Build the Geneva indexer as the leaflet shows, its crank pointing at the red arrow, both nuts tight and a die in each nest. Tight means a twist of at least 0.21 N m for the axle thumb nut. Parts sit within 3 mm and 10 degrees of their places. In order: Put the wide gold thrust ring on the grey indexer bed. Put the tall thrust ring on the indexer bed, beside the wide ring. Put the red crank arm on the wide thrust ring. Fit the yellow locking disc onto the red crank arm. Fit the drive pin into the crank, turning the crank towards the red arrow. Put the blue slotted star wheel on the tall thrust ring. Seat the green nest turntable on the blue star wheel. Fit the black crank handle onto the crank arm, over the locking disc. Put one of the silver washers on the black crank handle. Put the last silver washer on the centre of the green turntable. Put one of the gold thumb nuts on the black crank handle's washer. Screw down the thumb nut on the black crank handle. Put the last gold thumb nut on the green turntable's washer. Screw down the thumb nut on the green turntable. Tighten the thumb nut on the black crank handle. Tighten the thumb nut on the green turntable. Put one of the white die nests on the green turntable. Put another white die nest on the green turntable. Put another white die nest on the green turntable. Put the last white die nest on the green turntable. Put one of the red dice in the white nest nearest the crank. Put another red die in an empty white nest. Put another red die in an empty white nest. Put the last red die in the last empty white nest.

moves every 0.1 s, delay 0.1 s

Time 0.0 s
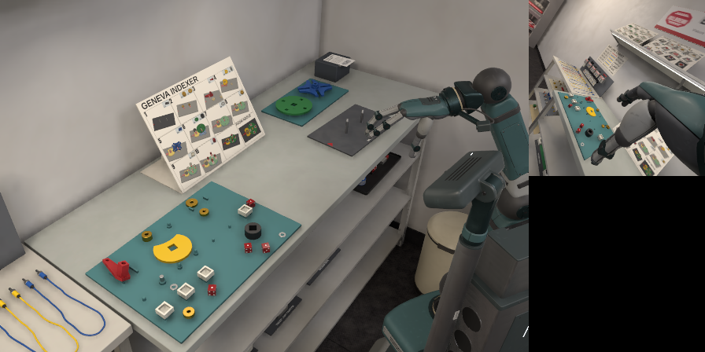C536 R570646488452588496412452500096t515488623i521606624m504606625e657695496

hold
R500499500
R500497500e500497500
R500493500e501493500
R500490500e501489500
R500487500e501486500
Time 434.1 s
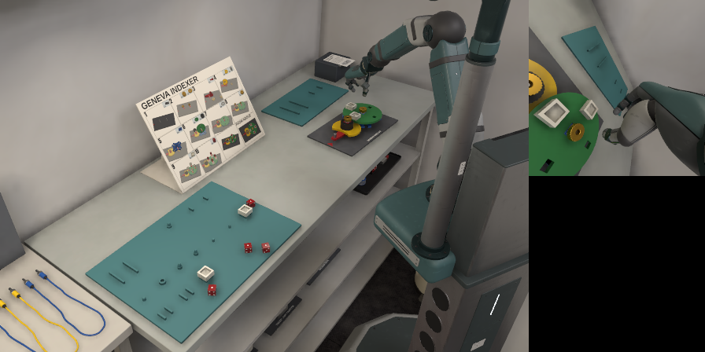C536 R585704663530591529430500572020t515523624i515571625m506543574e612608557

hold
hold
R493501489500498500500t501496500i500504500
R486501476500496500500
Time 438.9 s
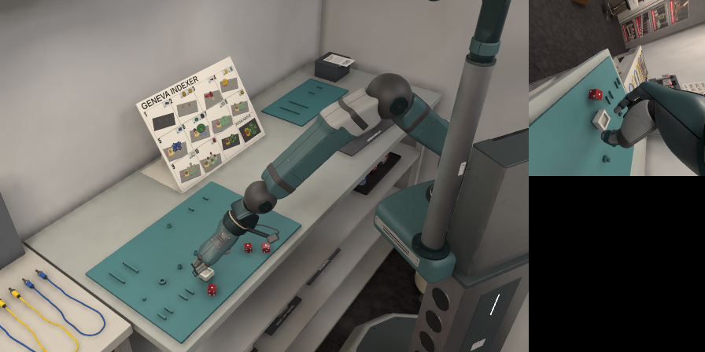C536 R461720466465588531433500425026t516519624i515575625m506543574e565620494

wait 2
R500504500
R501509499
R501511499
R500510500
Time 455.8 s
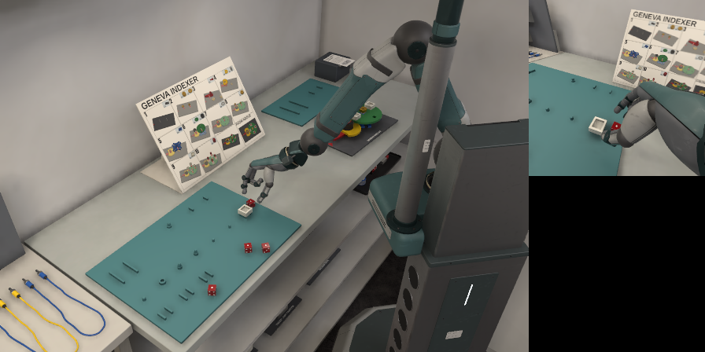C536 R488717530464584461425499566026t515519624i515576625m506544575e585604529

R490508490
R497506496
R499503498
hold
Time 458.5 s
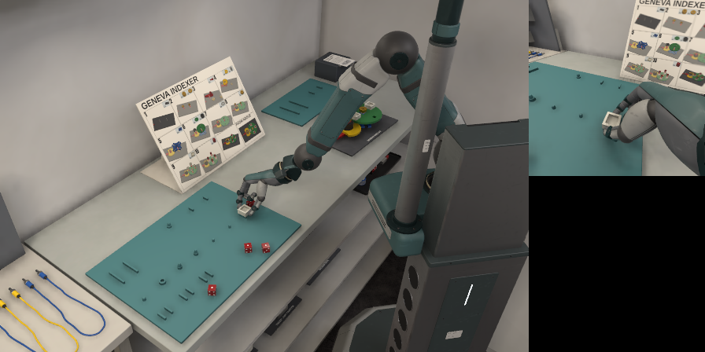C536 R485725527462582458425500567014t515527625i515568626m506544574e575610528

Rt501514496i502486496
Rt501515496m500500497
Ri501486496m500500497
Rm500500497
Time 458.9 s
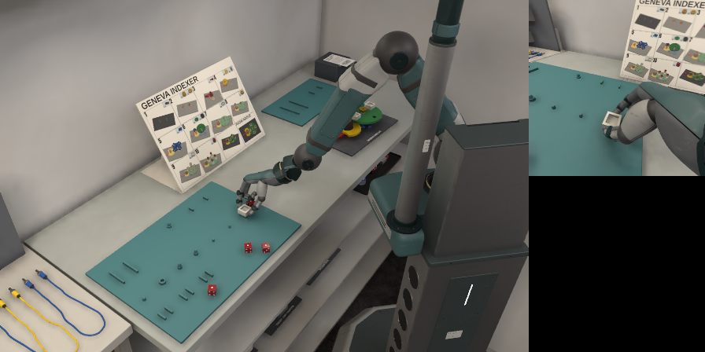C536 R485725527462582458425500567013t515527624i515567625m506544571e575610528

Rm500500497
Rt501515496m500500497
R500499500
R500495500m500500497
R499489502
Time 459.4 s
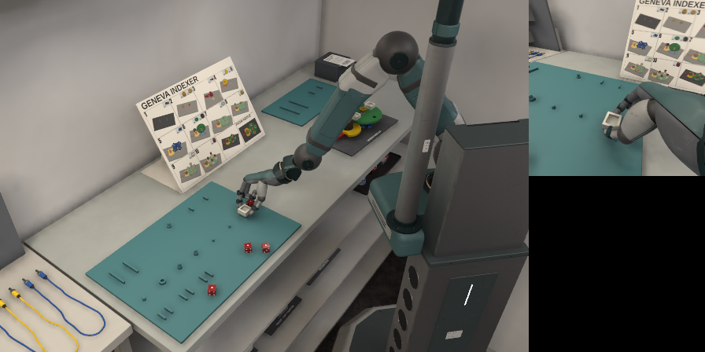C536 R485725527462582458425500567013t515527624i515567625m507544567e575610528

R497479511500502500500m500500497
R494471521500504500500
R492466528500506500500
R492467530500506500500m500501499
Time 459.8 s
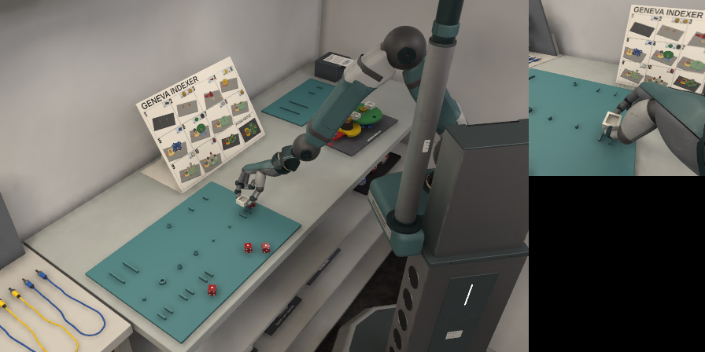C536 R483717531460582459427499569013t515527624i515567625m507544564e581607529

R493473526500505500500
R495480520500504500500
R497487513
R499492507
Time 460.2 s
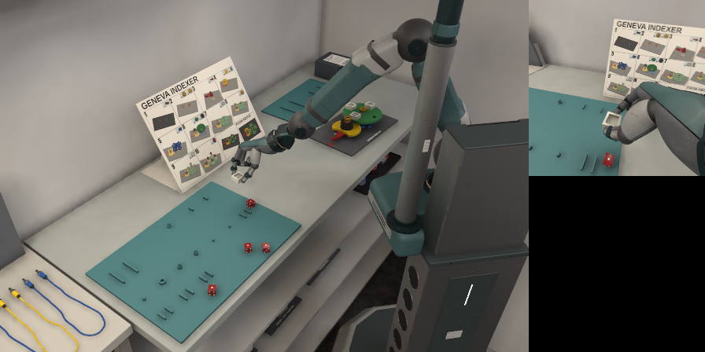C536 R480706541457582461433500574014t515527624i515567625m507545563e587604531

R500496504
R500499502
R500500501500500500500
hold
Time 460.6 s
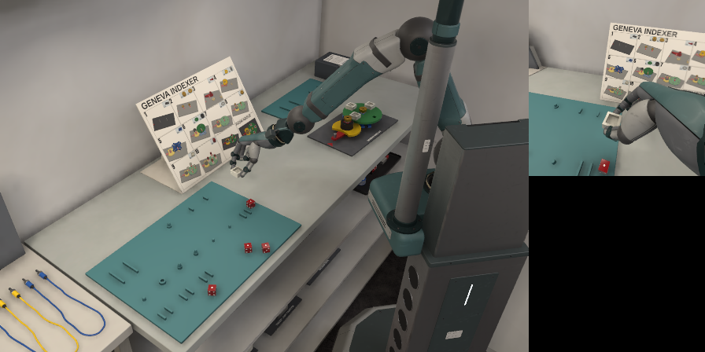C536 R480704543457582462433500575014t515527624i515567625m507545563e588603531

B500500499
B498500493
B495500482
B491500470
B487500458
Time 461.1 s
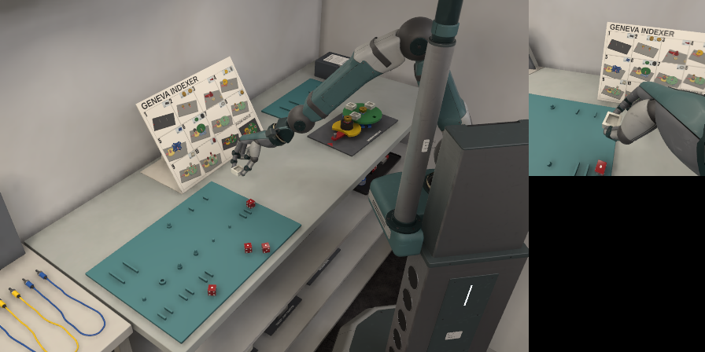C536 R481704546456582463435500576014t515527624i515567625m507545563e588603531

R500500501 B483501448
B481501439
R501500501 B479501433
B478501428
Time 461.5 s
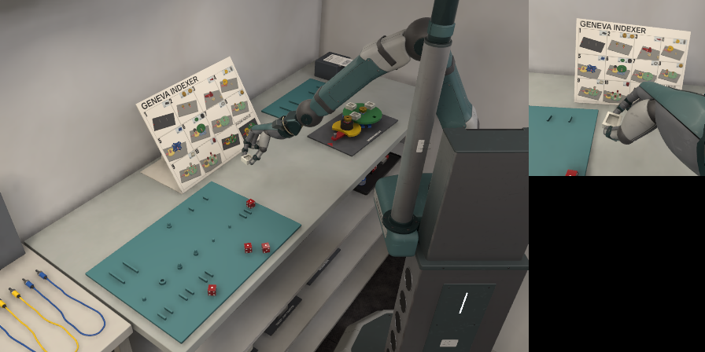C536 R489704562451582470448500585014t515527624i515567625m507545563e592603530

B477502423
B477502422
B477502424
B478501429
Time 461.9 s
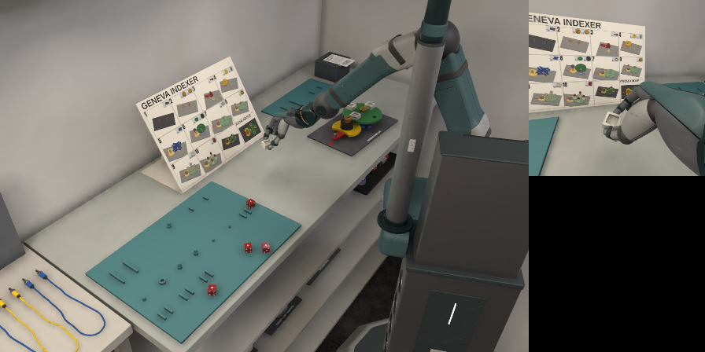C536 R504704582446582482468500595014t515527624i515567625m507545563e598603528

B480501435
B482501441
B485501450
B489501461
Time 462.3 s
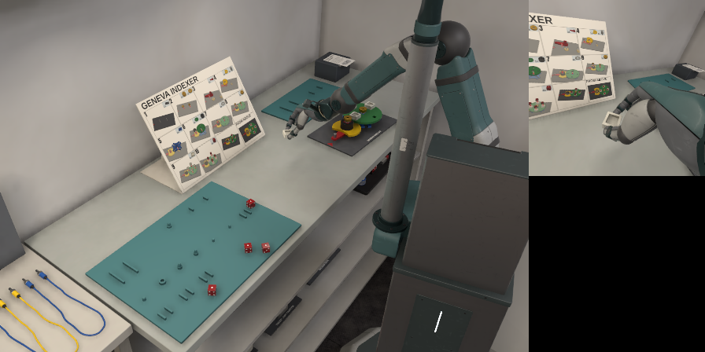C536 R521704595443582493487500599014t515527624i515567625m507545563e603603524

R500500500 B493500474
R500500500 B497500486
R499500499 B495500492
B487501488
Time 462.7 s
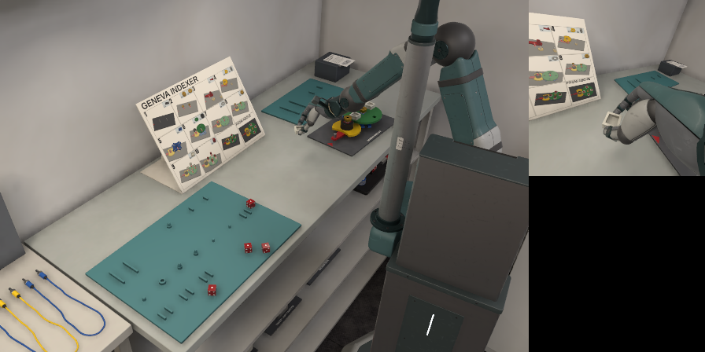C536 R528704600443582497495500600014t515527624i515567625m507545563e604603522

B475501479
R500499499 B463501473
B453501466
R500499500 B445502458
